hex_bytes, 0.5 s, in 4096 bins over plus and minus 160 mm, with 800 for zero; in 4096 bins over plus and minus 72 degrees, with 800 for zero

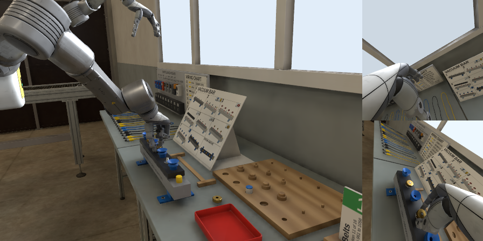R -99 321 915, 0 100 0, 45 0 89, 11, tips 16 32 134, 16 71 135, 7 48 68, -11 46 60. L -159 -91 1338, 0 100 0, -84 0 -54, 104, tips 9 10 133, 25 -112 135, 6 -113 135, -11 -113 131. Camera 415, -1 24 97, 100 5 0

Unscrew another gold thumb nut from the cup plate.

8008018037FE7F2764FFF800800800800800800800800800800800800801801800800800800000800800800800800800800800800800800800
